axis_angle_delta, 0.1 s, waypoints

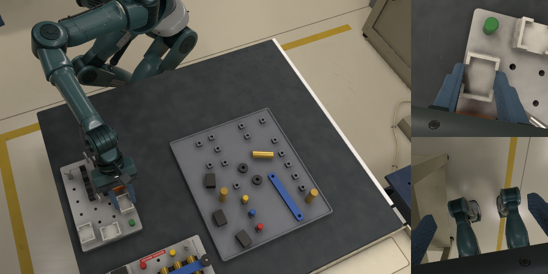R 416 -29 228, 0 0 -100, 0 -100 0, 110. L 416 634 33, 12 44 -89, 96 -27 0, 36. Base. Camera 516 1039 1034, -35 -37 -86, -77 63 4

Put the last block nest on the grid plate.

right position: 0.0 0.0 0.0
left position: 0.0 0.0 -0.2; rotation: -0.81 0.58 0.06 0.3; gripper: 0.0
base: 0.0 0.0 0.0
